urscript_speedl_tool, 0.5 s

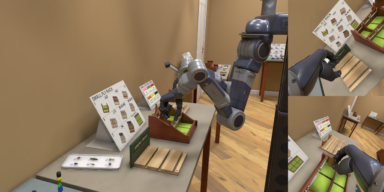R 167 368 1380, -33 94 13, 27 -4 96, 1, tips 15 38 123, 23 54 125, 6 54 125, -10 43 56, -22 42 50. L 114 357 980, 0 100 0, 81 0 -59, 24, tips 15 -27 124, 23 -66 126, 7 -66 125, -10 -40 66, -22 -39 59. Base. Camera 576, 0 26 96, 100 0 0

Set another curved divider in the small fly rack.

speedl(in_tool([-0.003, -0.044, 0.107, -0.07, 0.00, 0.18]), a=5) # right
rq_move(255) # right
set_thumb([0.000, 0.000, 0.000]) # right
set_index([0.000, 0.000, 0.000]) # right
set_middle([0.000, 0.000, 0.000]) # right
set_ring([0.000, 0.000, 0.000]) # right
set_little([0.000, 0.000, 0.000]) # right
speedl(in_tool([0.001, 0.000, 0.000, 0.00, 0.00, 0.00]), a=5) # left
rq_move(191) # left
set_thumb([0.000, 0.000, 0.000]) # left
set_index([0.000, 0.000, 0.000]) # left
set_middle([0.000, 0.000, 0.000]) # left
set_ring([0.000, 0.000, 0.000]) # left
set_little([0.000, 0.000, 0.000]) # left
set_base([0.000, 0.000, 0.000])
